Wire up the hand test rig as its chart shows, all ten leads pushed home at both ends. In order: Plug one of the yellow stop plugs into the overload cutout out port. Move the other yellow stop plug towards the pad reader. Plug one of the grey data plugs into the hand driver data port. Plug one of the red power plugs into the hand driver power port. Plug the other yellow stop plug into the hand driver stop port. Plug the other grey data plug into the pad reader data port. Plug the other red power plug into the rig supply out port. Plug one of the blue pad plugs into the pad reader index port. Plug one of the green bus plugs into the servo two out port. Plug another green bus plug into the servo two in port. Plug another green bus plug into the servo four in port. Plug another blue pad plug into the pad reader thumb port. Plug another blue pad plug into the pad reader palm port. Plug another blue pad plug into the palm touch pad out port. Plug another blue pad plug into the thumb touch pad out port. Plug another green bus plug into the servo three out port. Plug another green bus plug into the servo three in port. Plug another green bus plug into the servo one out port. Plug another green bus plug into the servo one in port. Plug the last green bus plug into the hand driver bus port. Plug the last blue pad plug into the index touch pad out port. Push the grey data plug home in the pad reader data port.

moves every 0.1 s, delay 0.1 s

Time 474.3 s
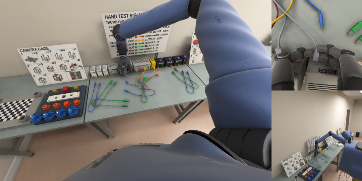C553 R479648414500600501404501473008t500481658i515509659m485515660e574519383 E488552

R498499502t500513493i500489494m500488494
R498499503t500514493
R498499504m500488494
R498499504e495500500
R498500504
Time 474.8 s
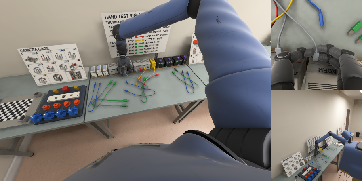C553 R479648415500600501404500473008t500482658i515509660m485515660e574520383 E488552

R498499504
R499498505
hold
R499499505
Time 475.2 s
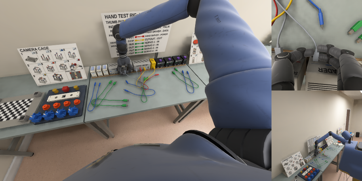C553 R479648415500600501404500473008t500482658i515509660m485514660e573519383 E488552

hold
hold
hold
R500498502t500513493i500490494m500489495
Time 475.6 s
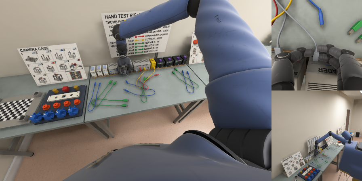C553 R479648416500600501404501473007t500482658i515509660m485514660e573519383 E488552

R500498500t500508496i500496497m500493497
R501498499t500497500i500509499m500505499
R501498498t500492502i500514500m500509500
Rt500492502i500513500m500509500
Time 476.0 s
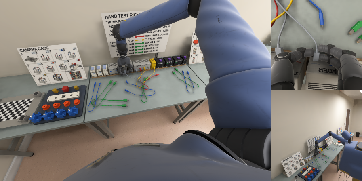C553 R479648415500600501404501473012t500481658i515513659m485517659e574519383 E488552

R499497497t500495500
R499494497
R500488497
R501479496
